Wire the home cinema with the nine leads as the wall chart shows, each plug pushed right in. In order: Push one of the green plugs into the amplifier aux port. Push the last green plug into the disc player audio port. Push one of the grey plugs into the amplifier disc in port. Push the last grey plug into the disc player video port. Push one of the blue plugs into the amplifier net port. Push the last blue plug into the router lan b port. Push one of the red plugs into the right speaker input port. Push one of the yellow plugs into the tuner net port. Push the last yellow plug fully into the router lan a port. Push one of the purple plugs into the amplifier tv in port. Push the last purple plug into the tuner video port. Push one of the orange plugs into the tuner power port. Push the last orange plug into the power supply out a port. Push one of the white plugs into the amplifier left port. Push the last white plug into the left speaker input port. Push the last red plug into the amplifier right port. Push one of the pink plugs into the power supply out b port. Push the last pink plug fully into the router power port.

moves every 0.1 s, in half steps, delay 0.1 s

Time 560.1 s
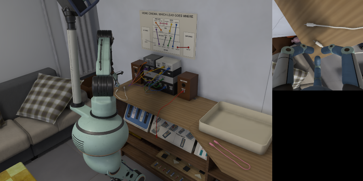C527 R439716703513593533470535411022t500481633i516510632m483510633e442591627

R500518500
R500506500
hold
hold
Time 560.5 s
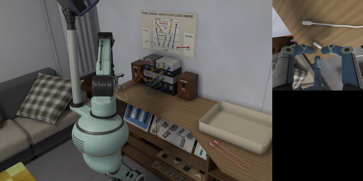C527 R439720703512594532469534411022t500481633i516510632m483510633e442594628

Rt500478508
Rt500476509
Rt500477507
Rt500487502
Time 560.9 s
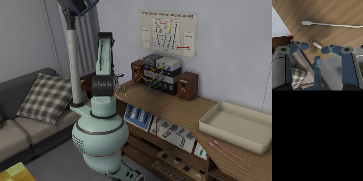C527 R439720703512594532469534411035t500461641i516510632m483510633e442594628

Rt500493501
hold
Rt500499500
Rt500501499
hold
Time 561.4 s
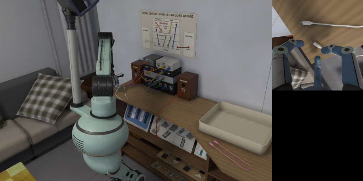C527 R439720703512594532469534411041t500452641i516510632m483510633e442594628

Rt500501499
Rt500501499
hold
R500504500
R501516503501498503500
R502528505
R502532505500498500500
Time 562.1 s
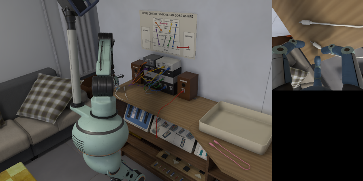C527 R439723703511594533470534411041t500453641i516510632m483510633e442596630

R503534503500498500500
R502528501
R500518500
R500508500
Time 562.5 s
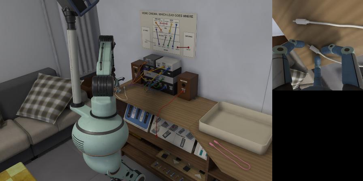C527 R440729704510594533471534411041t500453641i516510632m483510633e443600632

hold
hold
Ri493496502m507496502
hold
Ri493496502m507496502
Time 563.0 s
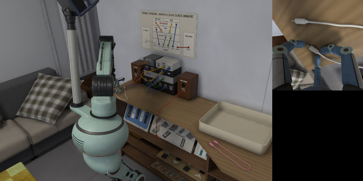C527 R440729704510594533471534411036t500453641i513508633m486507634e443601632

Ri493496501m508497501
Ri493496501m508497501
Ri492496500m509498500
Ri491496497m510498497
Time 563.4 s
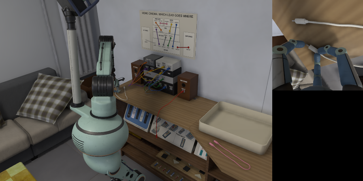C527 R439729703510594533471534411027t500453641i508503636m492503637e443600632

Rt500499500
Rt500499501i491498496m510500496
Ri491499496
Rt500498501
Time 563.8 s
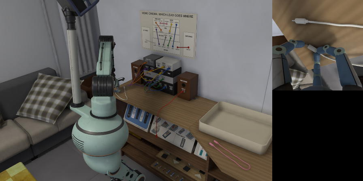C527 R439729703510594533471534411026t500452641i508502637m492502637e442600632

Rt500497502
R501502503
R501492503
R502478501
R500464500t500497502
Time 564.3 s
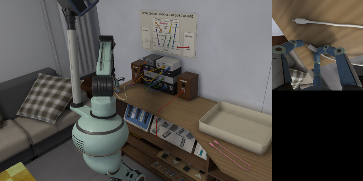C527 R440728704510594533471534411028t500449643i508502638m493502638e443600631

R500456500t500495502
R500458500t500493502
R501468498t500494502
R500484500t500496501
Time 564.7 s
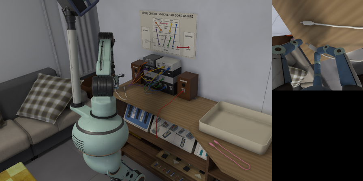C527 R440720704510594533471535411031t500444646i508502638m493503638e443594628

hold
hold
hold
R510496502501504498500
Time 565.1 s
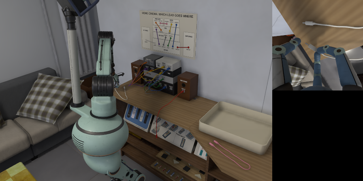C527 R440718704510594533471534411034t500440647i508502638m493503638e443592628

R521492506504508495500
R530488510509514493500
R538486513512518492500
R542486515514518493500
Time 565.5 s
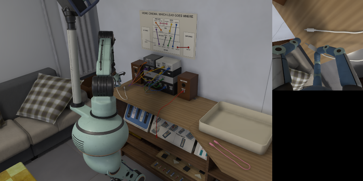C527 R445716705516592536465539415034t500440647i508502638m493503638e444592627

R540486514514516493500
R534488512513514495500
R529490508512512496500
R523492507510510496500
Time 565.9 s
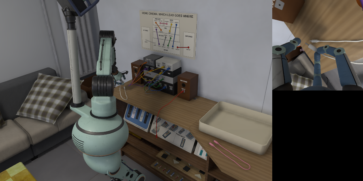C527 R453713708525587542458549424034t500440647i508502638m493503638e445591627

R519492508508508497500
R509496504
hold
R500500500
